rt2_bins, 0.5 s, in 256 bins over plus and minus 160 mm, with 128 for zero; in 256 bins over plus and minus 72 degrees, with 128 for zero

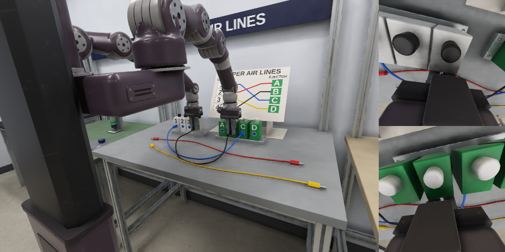R 586 -156 881, 1 -1 -100, -1 -100 1, 16. L 587 64 880, 1 0 -100, 0 -100 0, 16. Base. Camera -306 -497 1200, 80 53 -28, 53 -84 -8

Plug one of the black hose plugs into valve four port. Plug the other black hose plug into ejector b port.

0 129 128 128 128 128 128 161 130 128 128 128 128 128 161 128 128 128
